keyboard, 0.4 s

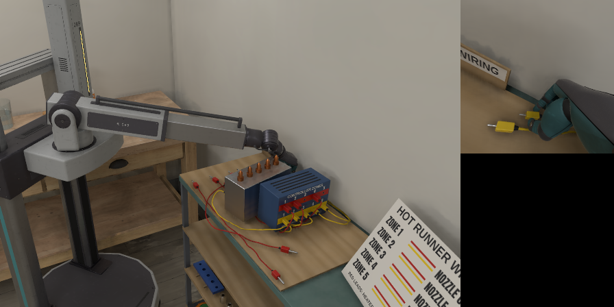R 240 1010 1679, -10 98 17, 91 2 41, 1, tips 14 32 122, 16 62 122, 7 36 86, -8 31 78, -18 32 70. Base. Camera 1884, 1 48 88, 100 -1 0

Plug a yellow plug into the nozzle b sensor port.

> x1 thumb 5 32 -16 index 5 -25 -11 middle 0 -2 -3 ring 0 -1 -4 little 1 -1 -3
